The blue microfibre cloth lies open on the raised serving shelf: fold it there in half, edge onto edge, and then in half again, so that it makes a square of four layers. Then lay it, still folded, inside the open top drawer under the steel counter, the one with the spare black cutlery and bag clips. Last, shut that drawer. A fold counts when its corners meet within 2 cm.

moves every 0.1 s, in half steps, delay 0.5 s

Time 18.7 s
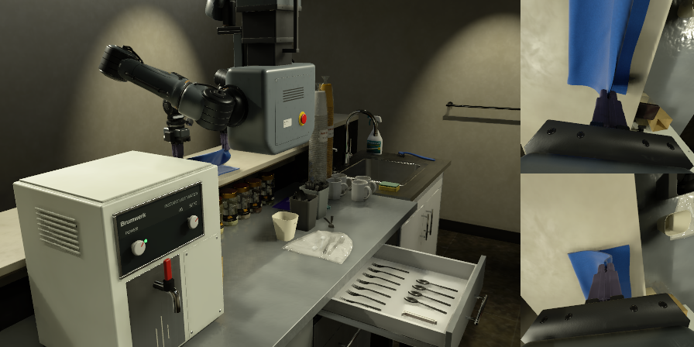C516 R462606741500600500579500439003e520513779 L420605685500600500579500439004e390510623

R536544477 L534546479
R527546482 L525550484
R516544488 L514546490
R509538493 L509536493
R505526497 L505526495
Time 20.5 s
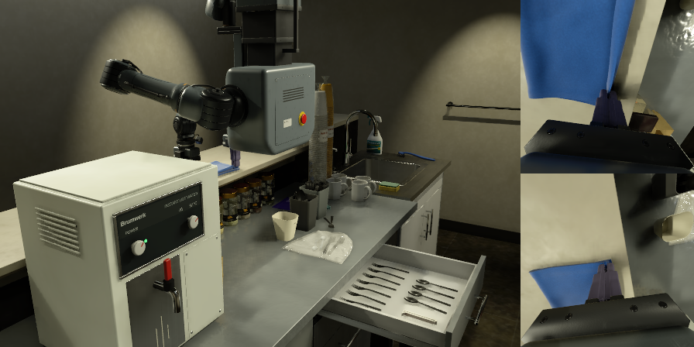C516 R472622734500600500579500439006e518522782 L430622679501600500579500439004e388520628

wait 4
R500498500
R498484502e505484497 L500490502
R496466501e509474493 L498478502
R486452496500492500500e501468490 L496466501
R477448488500484498500 L492456501
R467464479500476498500 L481450493
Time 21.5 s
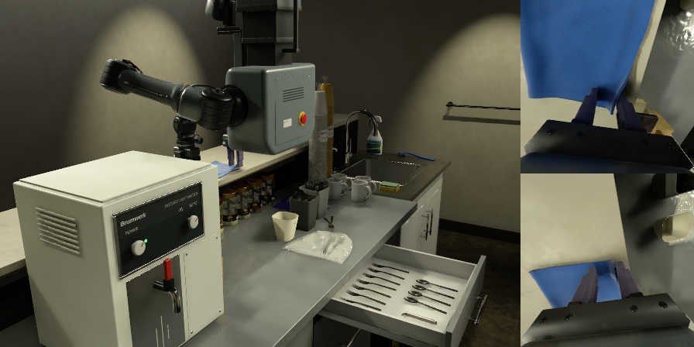C516 R472622734500600500579500439036e518522782 L430622679500600500579500439036e388520628

R462484470501468496500 L468448483e501464454
R461496464501466496500 L461448476e500464445
R459498463501466496500 L456450473
R459498465501466496500 L454454471
R459498465500466498500 L454454471e507468440
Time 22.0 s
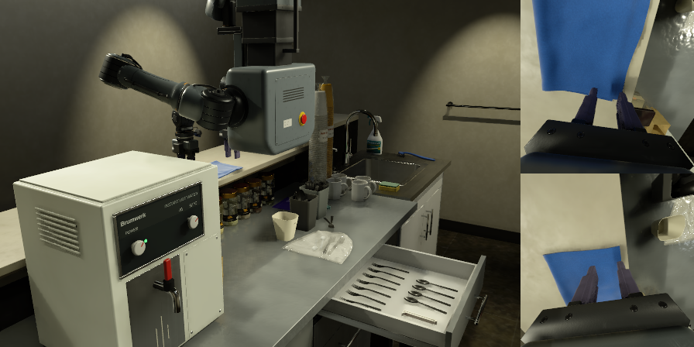C516 R468612733501600500584499446036e518516780 L428614680500600500579500439036e388516625

R461498466500466498500 L456452473e517456444
R461496466501466496500 L454452471e516464446
R459496465501464496500 L454452471e512478445
R459498465500466498500 L454454471e516476450
R460498468500466498500 L454454471e523466455
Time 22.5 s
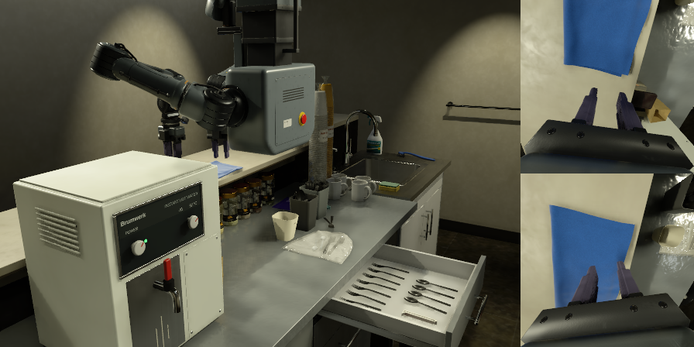C516 R457610723504600502597496476036e501511773 L417600673501600500579500439036e388508610

R461498466501466496500 L454452473e523470457
R459498465501466496500 L454452471e522478461
R459498465500466498500 L456454471e527470466
R460496468500466498500 L456454471e527472470
R460496468501466496500 L454452471e520482473
